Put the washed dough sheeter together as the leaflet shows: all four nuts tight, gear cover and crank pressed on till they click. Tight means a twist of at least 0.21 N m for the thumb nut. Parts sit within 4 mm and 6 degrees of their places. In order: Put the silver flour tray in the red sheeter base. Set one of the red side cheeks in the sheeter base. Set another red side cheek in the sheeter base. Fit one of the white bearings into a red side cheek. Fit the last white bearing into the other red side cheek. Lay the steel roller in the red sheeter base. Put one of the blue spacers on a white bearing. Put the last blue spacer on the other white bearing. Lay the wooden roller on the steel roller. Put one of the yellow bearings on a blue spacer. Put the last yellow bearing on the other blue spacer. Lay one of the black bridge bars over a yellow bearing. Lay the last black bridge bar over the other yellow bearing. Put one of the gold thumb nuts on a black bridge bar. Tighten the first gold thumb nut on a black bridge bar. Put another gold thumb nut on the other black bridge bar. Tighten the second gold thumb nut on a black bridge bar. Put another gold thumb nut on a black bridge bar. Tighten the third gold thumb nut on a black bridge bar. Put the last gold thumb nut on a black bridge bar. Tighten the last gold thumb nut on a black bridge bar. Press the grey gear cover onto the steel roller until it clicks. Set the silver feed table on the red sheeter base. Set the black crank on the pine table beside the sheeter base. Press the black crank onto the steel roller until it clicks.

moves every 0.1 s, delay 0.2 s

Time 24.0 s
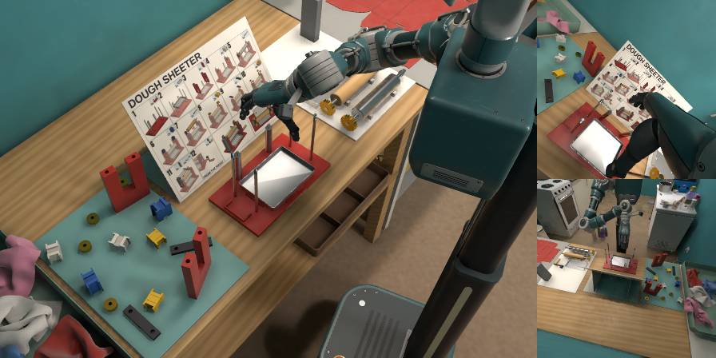C553 R496742466500600500414501551096t515480619i521614620m504614621r488615617l472612597e558731518

B521564500
B523567500
B523569500
B524570499
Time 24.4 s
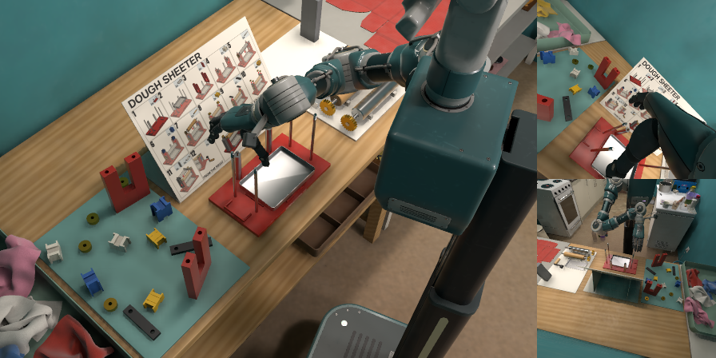C553 R481742450501600500414501551096t515480619i521614620m504614621r488615617l472612597e542731500

B523569500
B522565500
B520560500
B518554499
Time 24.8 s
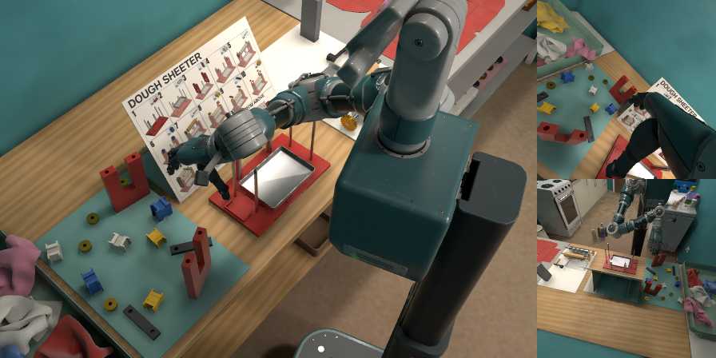C553 R458742426501600500414501551096t515480619i521614620m504614621r488615617l472612597e522731479

B515547499
B512538500
B510528500
B507518500
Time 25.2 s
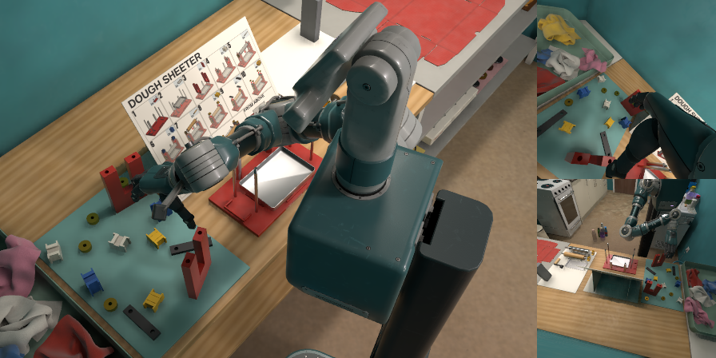C553 R443742409501600500414501551096t515480619i521614620m504614621r488615617l472612597e506731462

hold
hold
hold
hold
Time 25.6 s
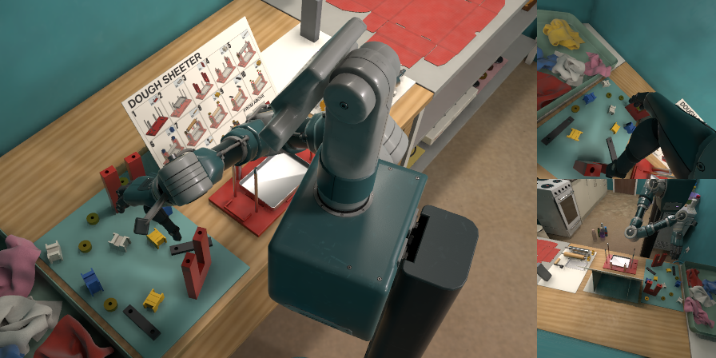C553 R438742404501600500414501551096t515480619i521614620m504614621r488615617l472612597e500731455

hold
hold
hold
hold
